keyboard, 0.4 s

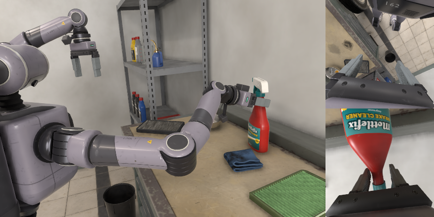R 345 236 789, 89 31 34, -36 2 93, 54. L -312 96 887, 0 100 0, -89 0 45, 94. Camera 421, -2 29 96, 100 8 0

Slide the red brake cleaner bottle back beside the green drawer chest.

R> a68 f5 s24 k5 j15
